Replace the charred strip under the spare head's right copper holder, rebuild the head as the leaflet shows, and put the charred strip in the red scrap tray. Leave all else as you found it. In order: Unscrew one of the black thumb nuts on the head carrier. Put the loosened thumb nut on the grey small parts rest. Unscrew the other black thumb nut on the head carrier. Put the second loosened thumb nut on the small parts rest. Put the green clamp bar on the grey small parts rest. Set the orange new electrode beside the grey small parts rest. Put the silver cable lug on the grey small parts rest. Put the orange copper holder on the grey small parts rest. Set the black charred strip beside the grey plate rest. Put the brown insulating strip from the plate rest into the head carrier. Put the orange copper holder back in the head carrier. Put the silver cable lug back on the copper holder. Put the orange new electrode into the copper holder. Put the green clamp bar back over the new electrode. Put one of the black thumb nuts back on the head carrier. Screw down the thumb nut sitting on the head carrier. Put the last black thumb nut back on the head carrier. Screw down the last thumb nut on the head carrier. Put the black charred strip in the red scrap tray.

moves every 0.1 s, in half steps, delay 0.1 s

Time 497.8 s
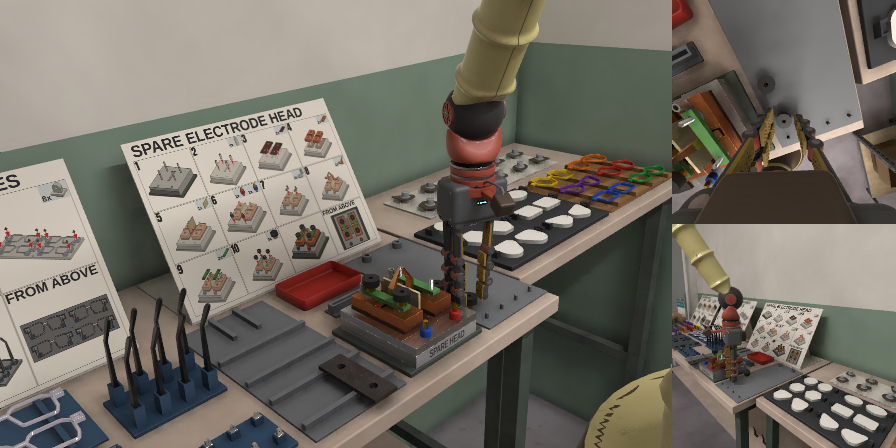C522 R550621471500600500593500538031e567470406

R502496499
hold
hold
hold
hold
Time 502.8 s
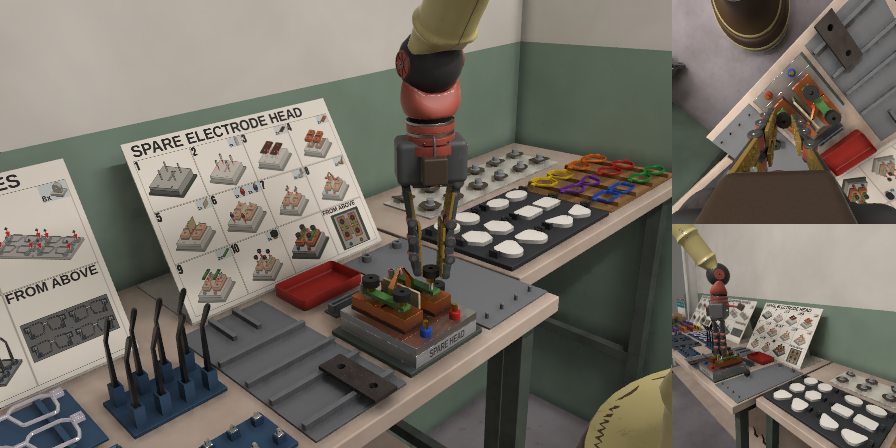C522 R533601456500600500400500499023e561456389

R502498499
R502502499
R502506499
R502508499
R502506499
hold
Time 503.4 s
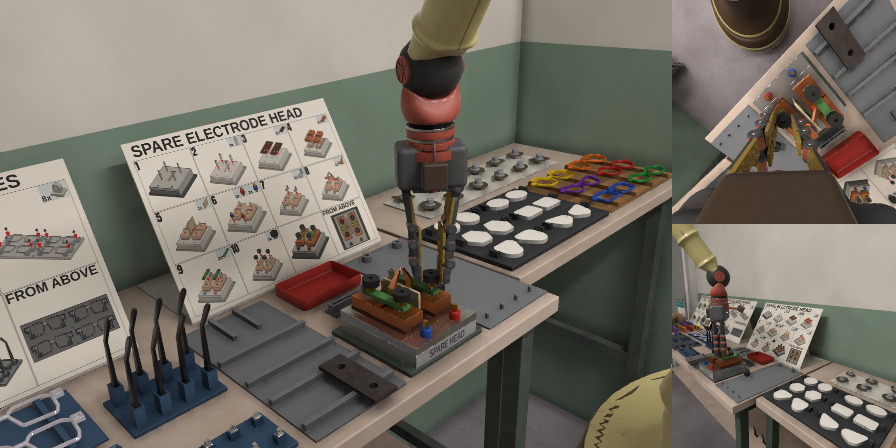C522 R533603456500600500400500499023e561457390

hold
R502498500500546500500
R502498499502594500500
R502498499502614500500
R502498499500616500500
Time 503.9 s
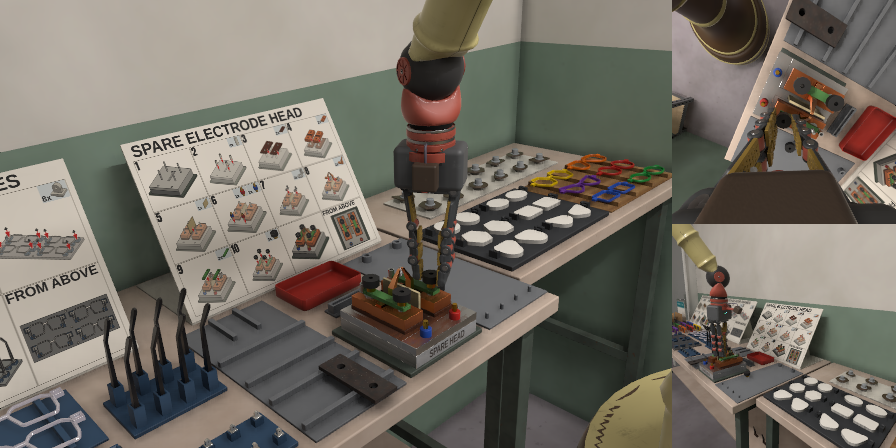C522 R533603456500600500409500542023e561457390

R502498499500616500500
R502498499500616500500
R502498499500614500500
R502498499500614500500
R502498499500616500500
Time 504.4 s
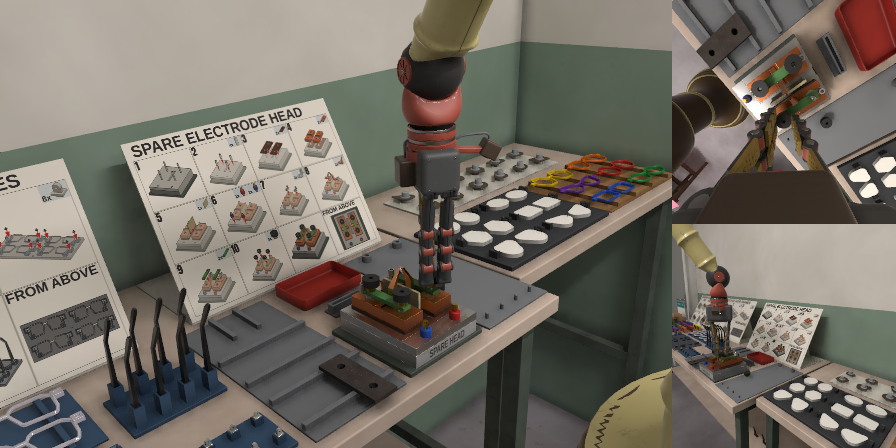C522 R534603456500600500494500600023e561457390

R502498499500608500515
R500498498500568500509
R500496498
hold
hold
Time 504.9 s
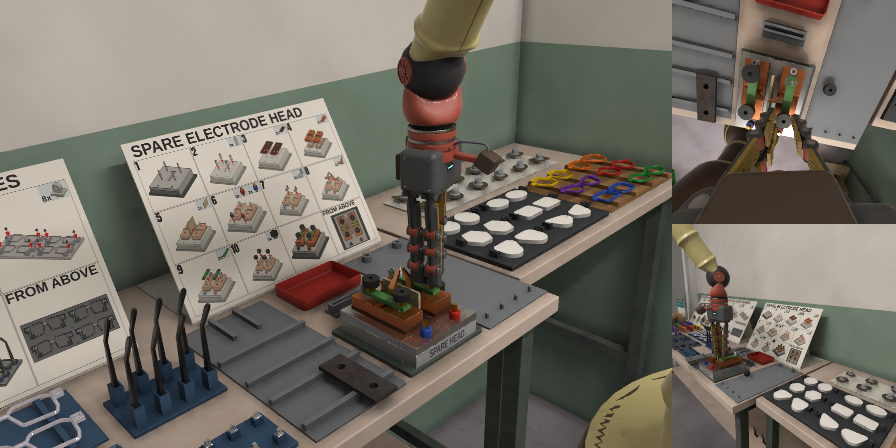C522 R533603456500600500554500584026e561457390

R502496499500500500500
R504496499500492500500
R504496499500454500500
R502498499500412500500
R500498498500392502500
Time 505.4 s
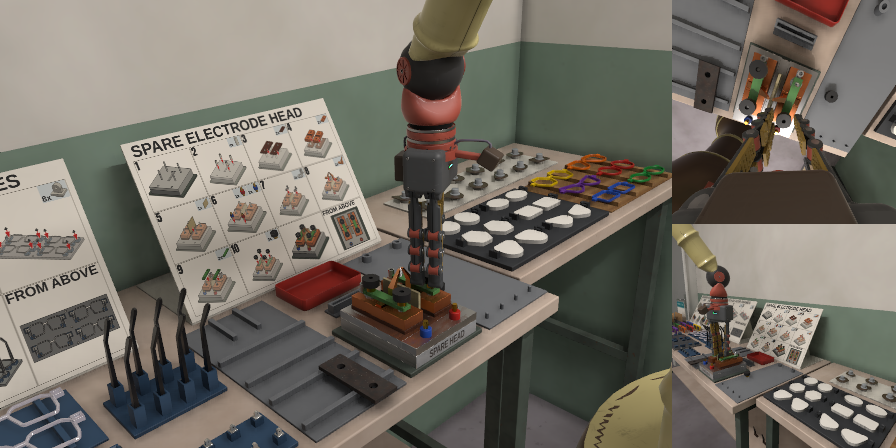C522 R534603456500600500533500595032e561457390

R500498498500388502500
R502496500500388500500
R502496499500388500500
R502496499500388500500
R502496499500388500500
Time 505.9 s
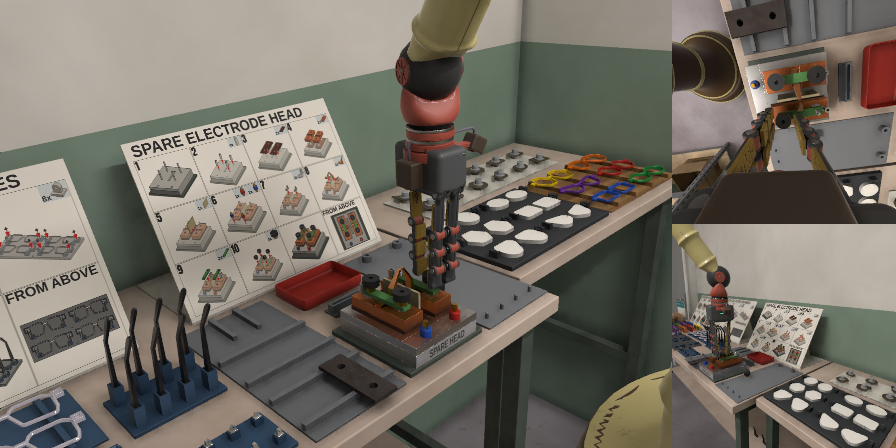C522 R533603456501600500427501568032e561457391

R502496499500388502500
R503498497500396502483
R503498497500428500500
R502496499500464500500
hold
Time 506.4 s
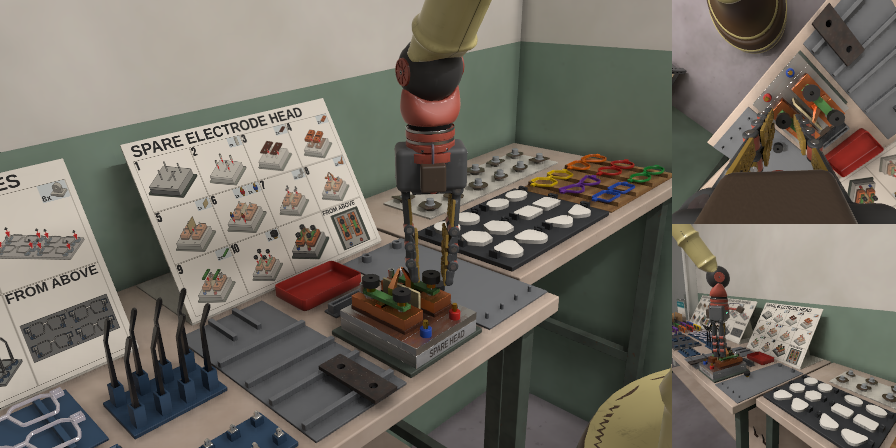C522 R533603456501600500400501501032e561457390

hold
hold
hold
hold
hold
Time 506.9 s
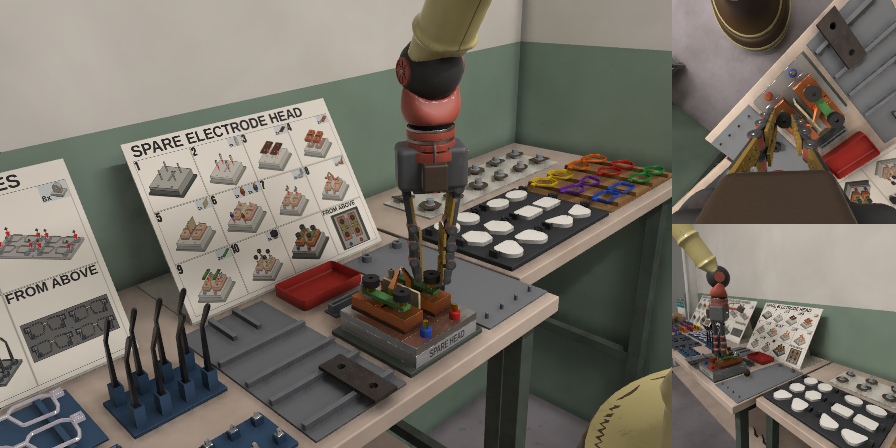C522 R534603456501600500400501499023e561457390

R500498498502546500500
R500498498502594500500
R500498498500614500500
R500498500500616500500
R500498500500618500500
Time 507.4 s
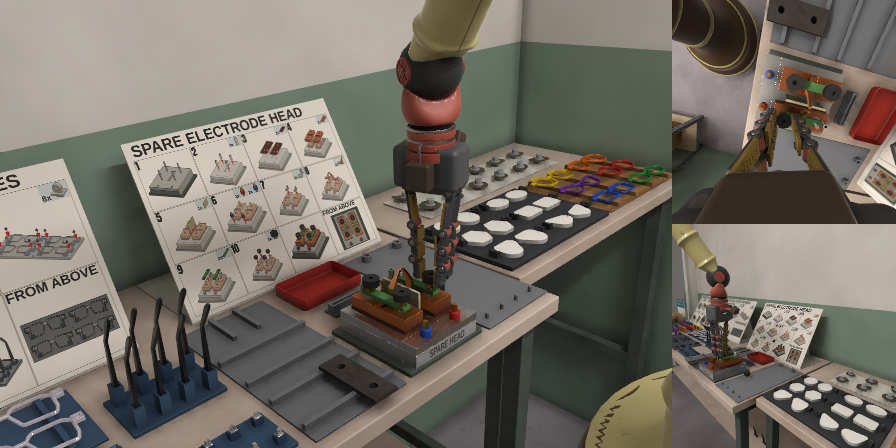C522 R534603456500600500420501560023e561457390

R500498500500618500500
R500498500500616500500
R500498500500616500500
R502498500502618500500
R502498500502610500514
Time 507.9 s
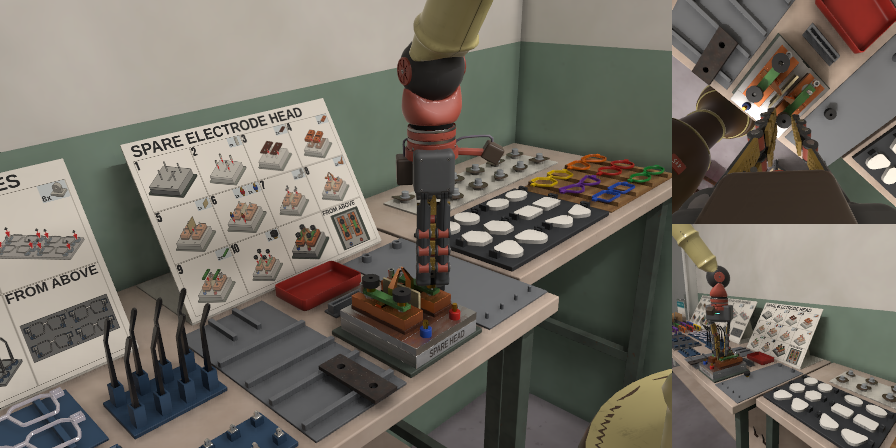C522 R534603456500600499515501599023e561457391

R502496500500568500509
R502496500500526500500
hold
hold
hold
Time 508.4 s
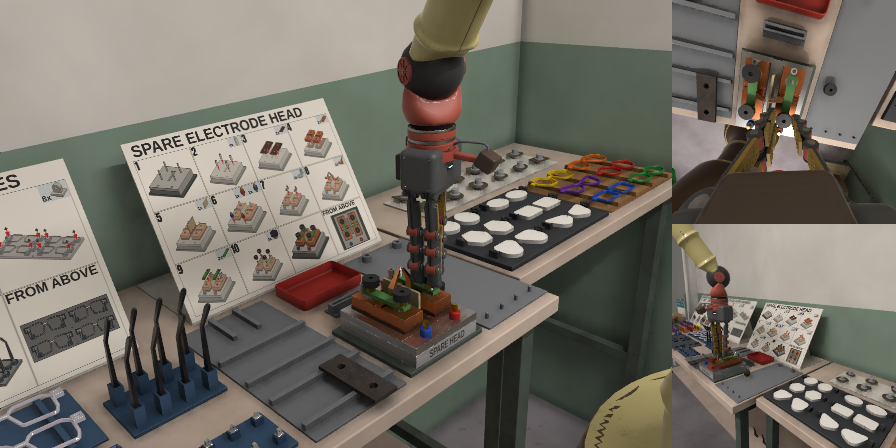C522 R534603456500600499554501584027e561457391

hold
hold
R503498497500492500500
R502498499500454500500
R500498498500412500500
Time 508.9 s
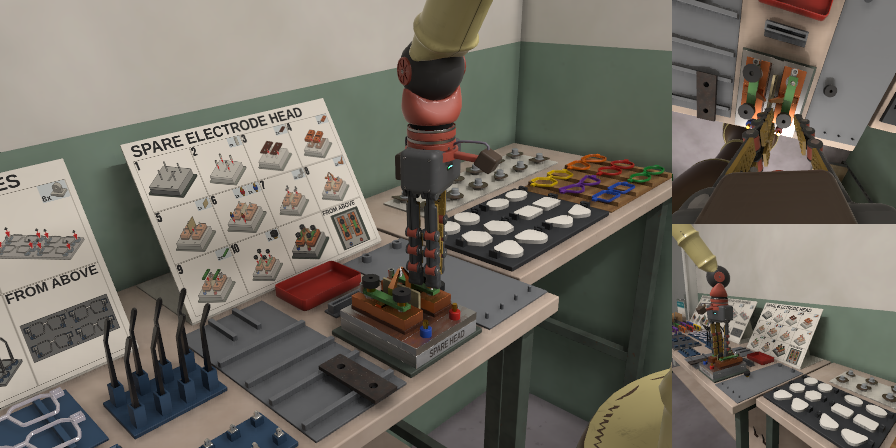C522 R534603456500600499548500588032e561457391

R500496498500392500500
R502496499500388502500
R502496499500388502500
R502496499500388500500
R502496499500388500500
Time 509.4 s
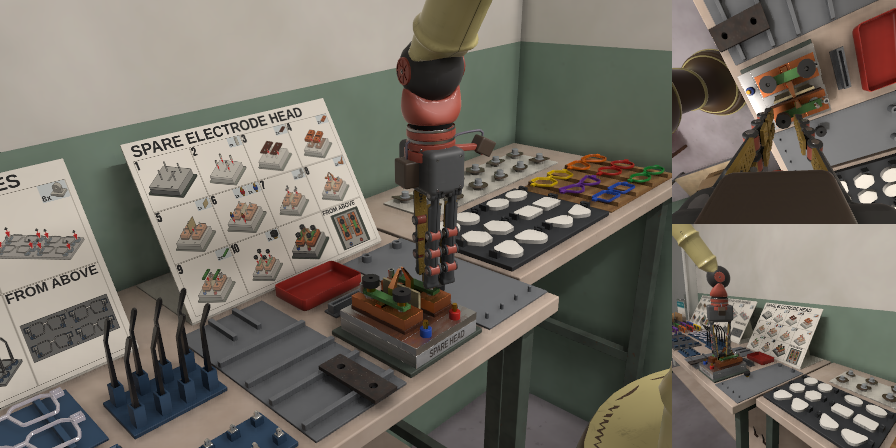C522 R533603456500600499452501588032e561457391

R502498499500388500500
R502498499500388502500
R502498499500396502483
R502496499500428500500
R503496497500464500500
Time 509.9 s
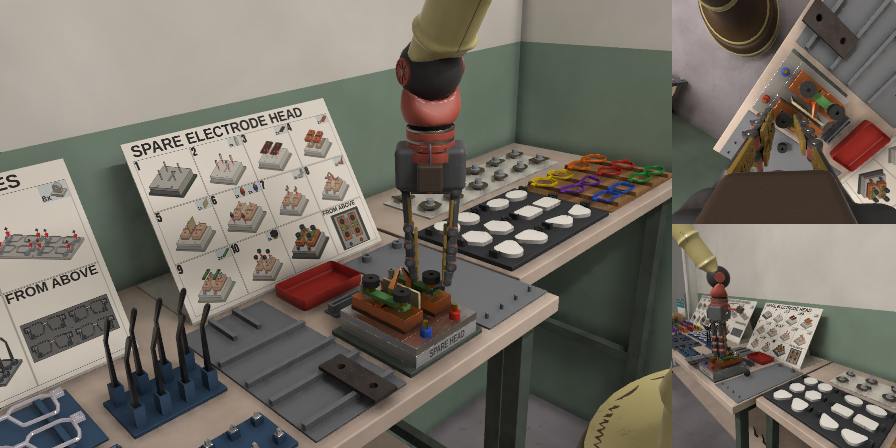C522 R533604456500600500400500507032e561457391

hold
R502496499
hold
hold
hold
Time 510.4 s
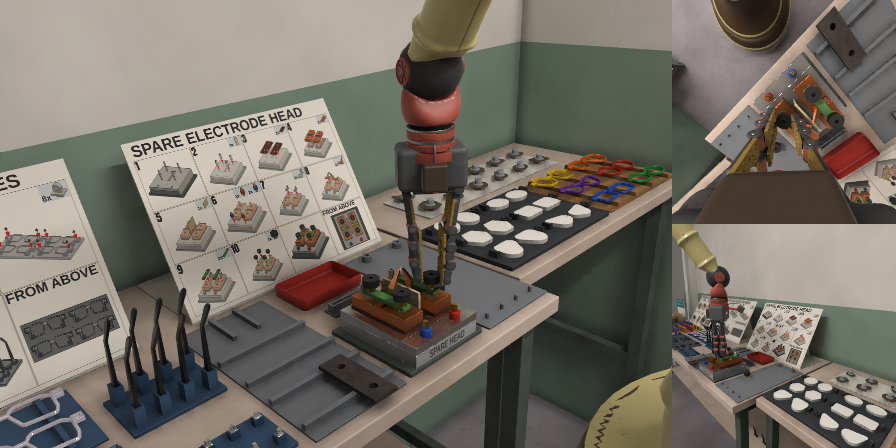C522 R533603456500600500400500498023e561457390

hold
R502496500502546500500
R502496500502594500500
R502496500500614500490
R502496500500616500500
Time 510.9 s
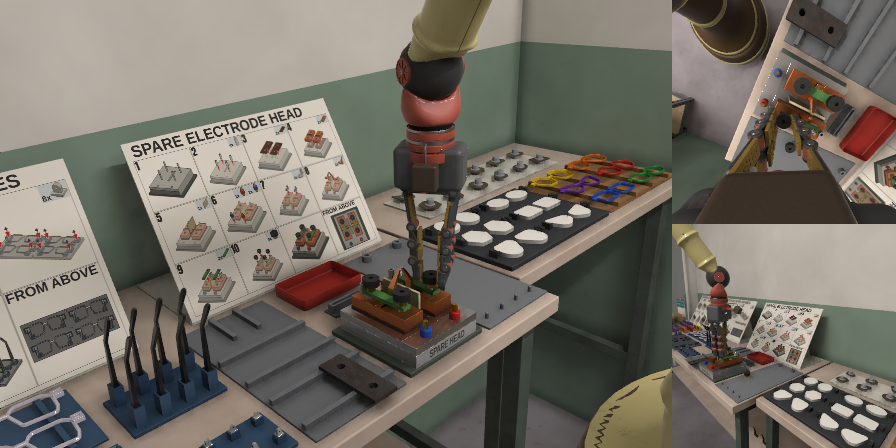C522 R533603456500600500409500542023e561457390

R502496500502616500500
R502496500502616500500
R502496500500614500500
R502496499500614500500
R502496499500616500500
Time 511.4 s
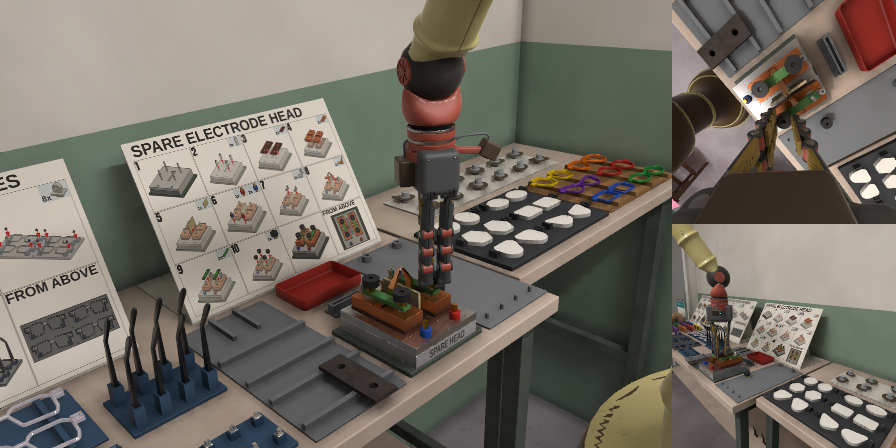C522 R533603456500600499494501600022e561457391

R502496499500608500514
R502496499500568500509
hold
hold
hold
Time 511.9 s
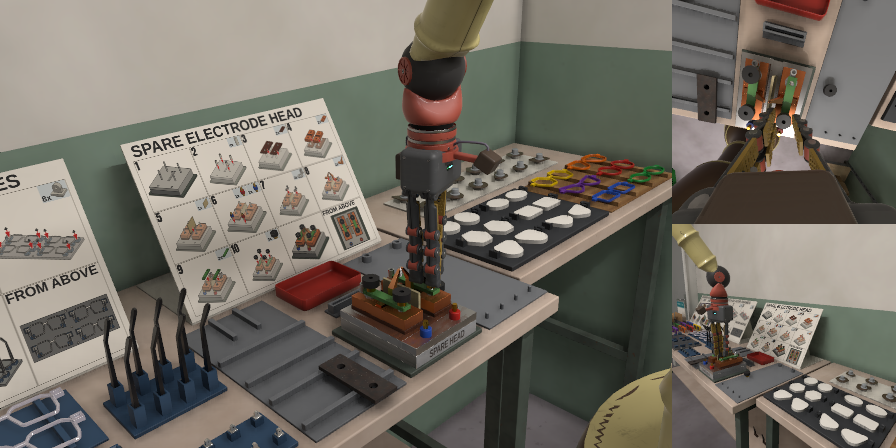C522 R533603456499600500554501584029e561457391

hold
R502498499500492500500
R502498499500454500500
R502498499500412500500
R502496499500392500500
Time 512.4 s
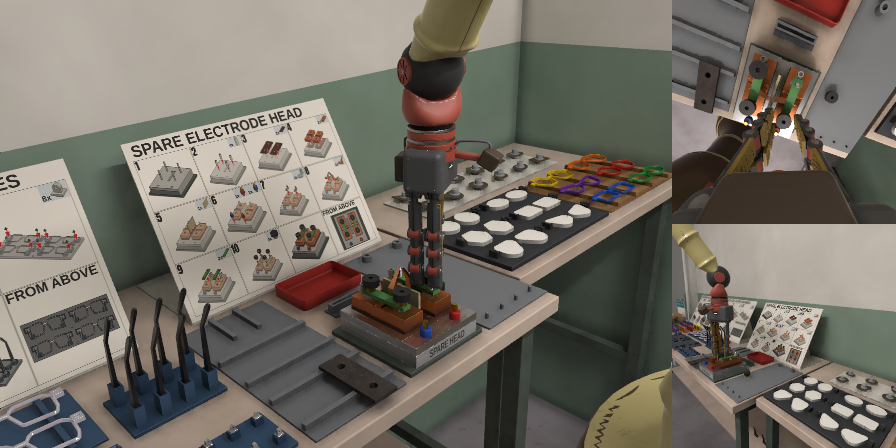C522 R533603456500600499532501595032e561457391

R502496499500388500500
R502496499500388500500
R500496498500388502500
R500496498500388502500
R502498499500390500500
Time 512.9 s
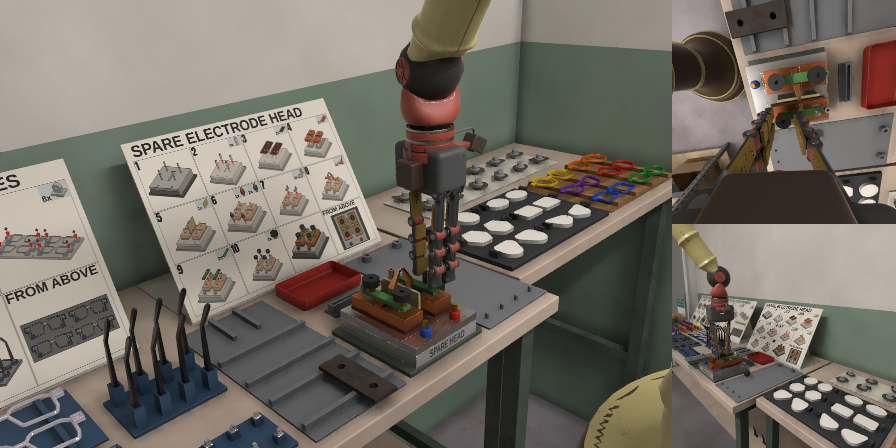C522 R533603456500600499434501575032e561457391

R503498497500390500500
R503496497500394502483
R502496499500428502500
R502496499502466500500
R502498499502488500500
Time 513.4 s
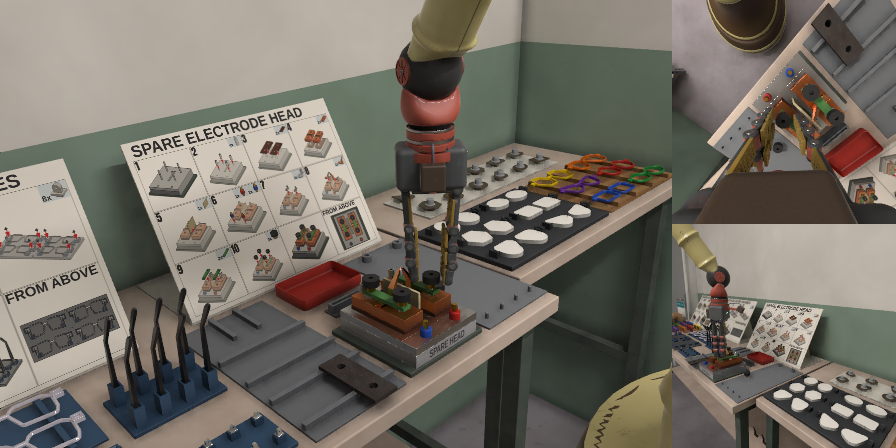C522 R533603456500600500400500501029e561457391

R502496499500496500500
hold
hold
hold
hold
